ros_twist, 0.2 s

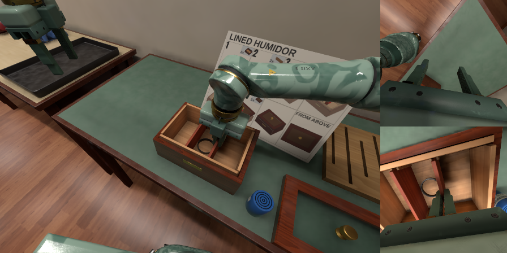R 436 -25 86, 0 0 -100, -34 -94 0, 6. L 484 388 271, 0 0 -100, 99 17 0, 66. Base. Camera 165 13 471, 63 11 -77, 17 -99 0

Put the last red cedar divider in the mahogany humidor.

right_twist: {linear: {x: 0.000, y: 0.000, z: 0.000}, angular: {x: 0.00, y: 0.00, z: 0.00}}
right_gripper: {position: 0.000}
left_twist: {linear: {x: -0.010, y: -0.024, z: -0.003}, angular: {x: 0.00, y: 0.00, z: -0.02}}
left_gripper: {position: 0.066}
cmd_vel: {linear: {x: 0.000, y: 0.000}, angular: {z: 0.00}}
